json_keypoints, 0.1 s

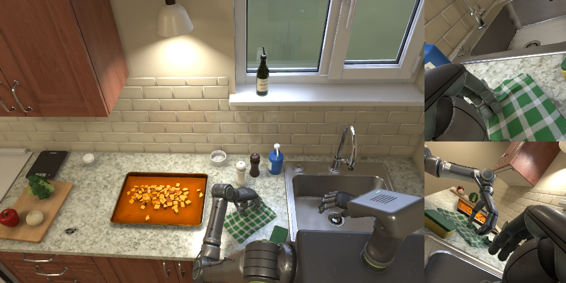R 545 -39 988, 11 60 -79, 15 78 61, 40, tips 18 26 148, 25 84 149, 5 84 149, -15 85 145, -33 88 130. L 580 299 941, -2 -12 -99, -66 75 -8, 41, tips 18 -26 148, 25 -85 149, 5 -85 149, -15 -85 145, -33 -88 130. Camera -384 311 2292, 73 11 -68, 9 -99 -7
{"right": {"points": [531.7, -111.5, 1082.6, 540.6, -62.3, 969.5, 549.3, -15.6, 1006.5], "thumb": [17.8, 26.4, 148.1], "index": [25.1, 84.4, 149.4], "middle": [4.7, 84.5, 149.4], "ring": [-14.7, 85.1, 144.9], "little": [-32.5, 87.9, 130.1]}, "left": {"points": [581.9, 312.8, 1060.2, 560.1, 321.6, 938.7, 599.8, 276.1, 943.3], "thumb": [17.9, -26.5, 148.2], "index": [25.2, -84.7, 149.3], "middle": [5.2, -85.0, 148.6], "ring": [-14.8, -85.5, 145.1], "little": [-33.0, -88.2, 129.9]}}

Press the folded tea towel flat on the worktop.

{"right": {"points": [531.7, -111.5, 1082.7, 540.6, -62.2, 969.5, 549.3, -15.6, 1006.5], "thumb": [17.9, 26.6, 147.9], "index": [25.1, 84.5, 149.4], "middle": [4.7, 84.0, 149.5], "ring": [-14.6, 85.2, 145.2], "little": [-32.4, 88.1, 130.1]}, "left": {"points": [582.5, 311.6, 1058.3, 560.8, 320.3, 936.8, 600.2, 275.2, 941.4], "thumb": [17.8, -27.4, 147.8], "index": [25.2, -84.4, 149.4], "middle": [5.2, -84.2, 148.6], "ring": [-14.9, -86.0, 145.1], "little": [-32.9, -88.0, 129.9]}}
